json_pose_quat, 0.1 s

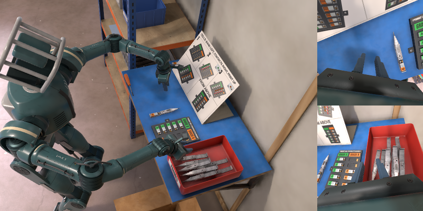R 676 9 122, 54 53 -66, 70 -71 1, 35. L 520 384 82, 17 2 -98, -5 -100 -3, 28. Base. Camera 614 -767 1378, -7 61 -79, 98 18 6
{"right": {"position": [0.676, 0.009, 0.122], "rotation": [0.154, -0.842, -0.345, -0.385], "gripper": 0.035}, "left": {"position": [0.520, 0.384, 0.082], "rotation": [0.011, -0.996, 0.025, -0.087], "gripper": 0.028}, "base": [0.000, 0.000, 0.000]}

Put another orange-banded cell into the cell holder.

{"right": {"position": [0.642, 0.024, 0.126], "rotation": [0.181, -0.819, -0.397, -0.373], "gripper": 0.038}, "left": {"position": [0.519, 0.422, 0.085], "rotation": [0.018, -0.994, -0.042, -0.101], "gripper": 0.025}}
